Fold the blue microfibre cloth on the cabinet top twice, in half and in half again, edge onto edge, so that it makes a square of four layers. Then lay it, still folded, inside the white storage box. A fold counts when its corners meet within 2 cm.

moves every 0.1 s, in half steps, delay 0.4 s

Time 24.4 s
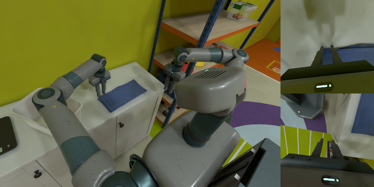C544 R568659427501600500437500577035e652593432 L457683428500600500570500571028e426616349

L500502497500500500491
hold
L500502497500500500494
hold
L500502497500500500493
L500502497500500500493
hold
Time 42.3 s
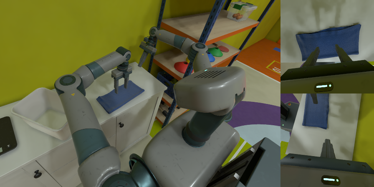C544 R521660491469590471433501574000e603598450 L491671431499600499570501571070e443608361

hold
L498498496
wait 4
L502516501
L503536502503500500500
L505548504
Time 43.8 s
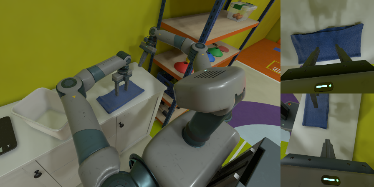C544 R521660491469590471433501574000e603598450 L491678432500600500570500571070e443613361

hold
hold
hold
L500502497
L500502497500502500490
L500504497
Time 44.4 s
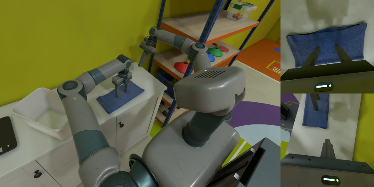C544 R521660491469590471433501574000e603598450 L492683432500600500570500571070e443616361

L500504497500500500490
hold
L500502497500498500490
hold
L500504497500500500490
hold
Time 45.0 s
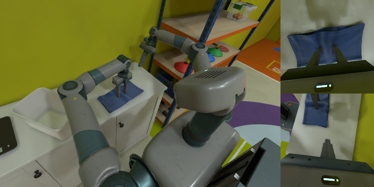C544 R521660491469590471433501574000e603598450 L492683432500600500571500571050e443616362

L500504497500502500490
hold
L498504496500500500490
L498504496500498500490
L498504496500498500493
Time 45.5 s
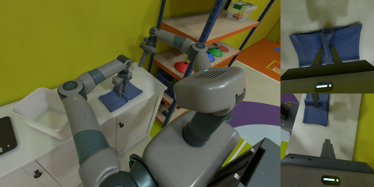C544 R521660491469590471433501574000e603598450 L492683432500600500570500571021e443616362

L500504497500500500493
L500504497500502500495
L500504497500502500495
L500504497500500500495
hold
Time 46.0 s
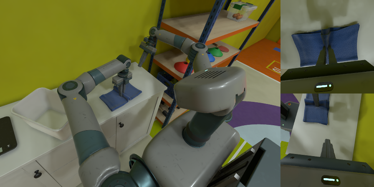C544 R521660491469590471433501574000e603598450 L491683432500600501570500571010e443616361

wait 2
L508486503
L516466512
L527434524
L538410533
L545392540500502500500
L547386541
L547384541
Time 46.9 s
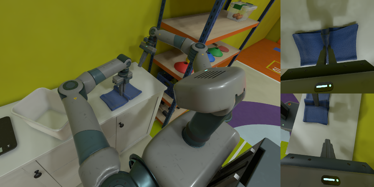C544 R521660491469590471433501574000e603598450 L492682433500600500570500571009e444615362

L545390540500500500500e592430530
L540404534
L531424525
L519452514
hold
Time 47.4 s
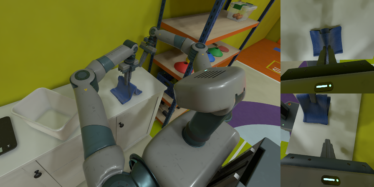C544 R521660491469590471433501574000e603598450 L501662441500600500571500571009e457604368

hold
hold
hold
hold
hold
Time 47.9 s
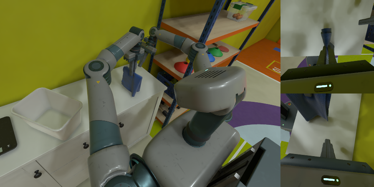C544 R521660491469590471433501574000e603598450 L507648447500600500571500571009e469595371

hold
L500498497
hold
hold
hold
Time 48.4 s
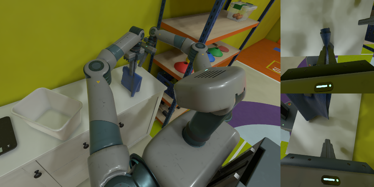C544 R521660491469590471433501574000e603598450 L507648447500600500571500571009e469595371

hold
hold
hold
hold
hold
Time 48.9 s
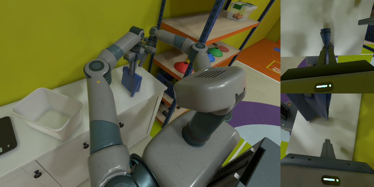C544 R521660491469590471433501574000e603598450 L507648447500600500571500571009e469595371

hold
hold
hold
hold
hold
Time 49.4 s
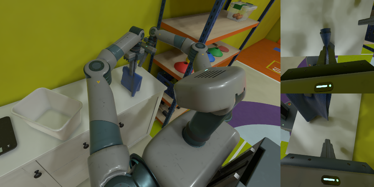C544 R521660491469590471433501574000e603598450 L507648447500600500571500571009e469595371

hold
hold
hold
hold
hold
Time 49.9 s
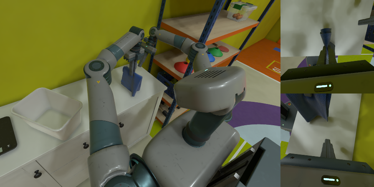C544 R521660491469590471433501574000e603598450 L507648447500600500571500571009e469595371

hold
hold
hold
hold
hold
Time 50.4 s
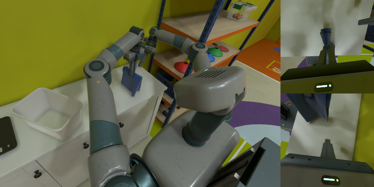C544 R521660491469590471433501574000e603598450 L506648447500600500571500571009e469595371

hold
hold
hold
hold
hold
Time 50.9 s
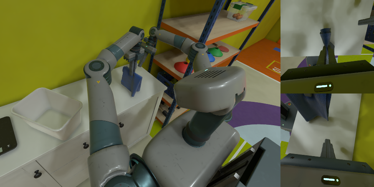C544 R521660491469590471433501574000e603598450 L506648447500600500571500571009e469595371

hold
hold
hold
hold
hold
